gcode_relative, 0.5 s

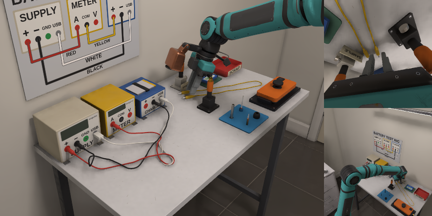R 698 -285 40, 24 24 -94, -70 72 0, 21. Camera 320 771 658, 36 -77 -53, -90 -43 1

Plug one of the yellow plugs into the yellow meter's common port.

G91 G1 X0.8 Y0.5 Z-20.2 A0.2 B-0.4 C0.5 S21.0
